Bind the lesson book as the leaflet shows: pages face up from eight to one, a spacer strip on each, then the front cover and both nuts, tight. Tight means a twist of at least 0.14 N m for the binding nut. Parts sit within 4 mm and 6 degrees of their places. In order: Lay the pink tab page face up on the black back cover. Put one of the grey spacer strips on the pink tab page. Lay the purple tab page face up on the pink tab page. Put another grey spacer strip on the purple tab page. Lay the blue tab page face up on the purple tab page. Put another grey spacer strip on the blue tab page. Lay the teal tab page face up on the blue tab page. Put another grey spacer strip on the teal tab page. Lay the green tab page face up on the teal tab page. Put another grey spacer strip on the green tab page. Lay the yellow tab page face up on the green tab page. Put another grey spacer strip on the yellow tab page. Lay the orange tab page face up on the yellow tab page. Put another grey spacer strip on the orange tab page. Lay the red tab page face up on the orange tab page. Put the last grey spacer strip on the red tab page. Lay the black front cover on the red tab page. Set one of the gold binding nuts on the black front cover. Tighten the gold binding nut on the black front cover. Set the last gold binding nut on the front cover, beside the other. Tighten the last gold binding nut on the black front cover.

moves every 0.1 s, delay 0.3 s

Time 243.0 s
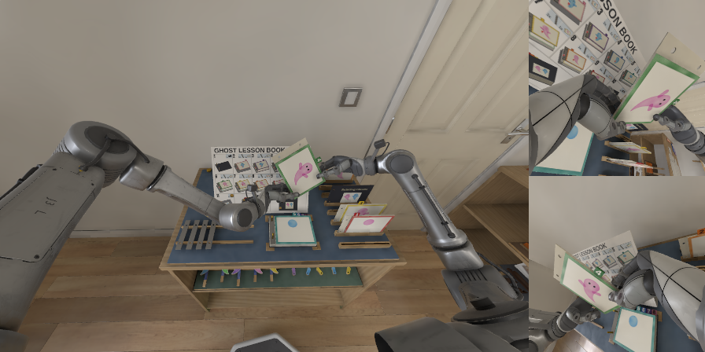C542 R548604367411536470480529594000t517542634i525558636m506558635r489556631e622617281 L527616358598508517518461410024t515469634i526428635m507429635r489457571e418550319 E488541

Rt497524490 Li500500501
Rt497524490
Rt496524490i497483493 Li500501500
Rt496524490 Lt501496500i500504500m500504500
Rt496524490 Lt501494500i500507500m500505500
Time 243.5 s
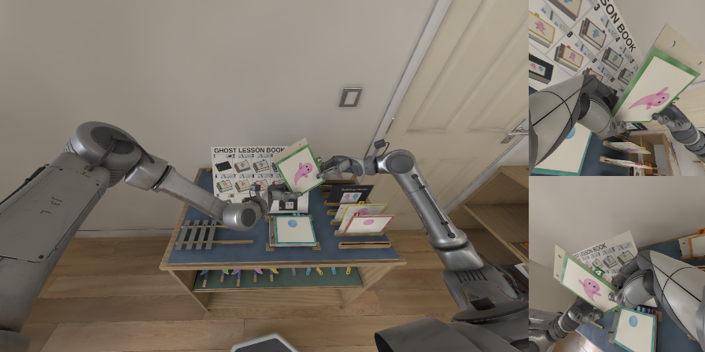C542 R548604367411536470480529594000t517542634i525558636m506558635r489556631e622617281 L529617359598508517518462410023t515469634i526429636m507430635r489457571e420551320 E488541

Rt496525490 Li500507500m500505500
Rt496525490 Lt501495500i500507499m500505500
Rt497525489 Lt501495500i500507499m500505500
Rt497525489 Li500506500m500505500
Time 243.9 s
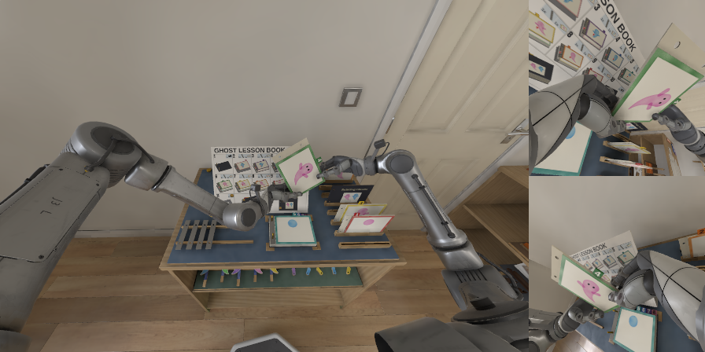C542 R548604367411536470480529594000t517542634i526557636m506558635r489556631e622617281 L529617359598508517518461410016t516466634i526433636m507433635r489457571e420551319 E488541

Rt497525489 Lt501495500i500505500m500505500
Rt497525490 Lt500500499i499500500m500505500
Rt497525490 Lt500495499i499503499m500502499
Rt497525489 Lt501488496i498506498m500504497r500500498
